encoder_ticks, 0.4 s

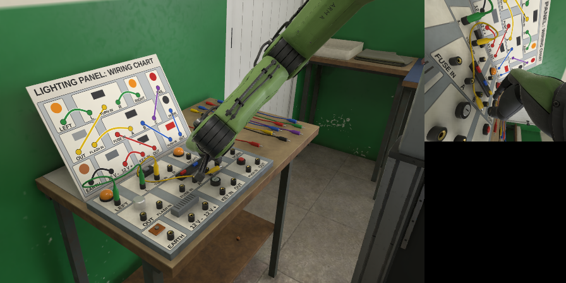R joints -23 40 95 -114 80, 132 -501 889, -68 -2 -73, -5 -100 6, 11, tips 15 29 124, 15 65 125, 6 44 74, -10 40 65. Torso joints 856. Camera 708 -21 1332, -68 -57 -47, -64 77 1
1790,2506,3129,755,2964,11,15,29,124,15,65,125,6,44,74,-10,40,65,856

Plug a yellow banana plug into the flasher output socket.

1848,2473,3012,782,2916,10,15,29,124,15,65,125,6,43,74,-10,41,65,856
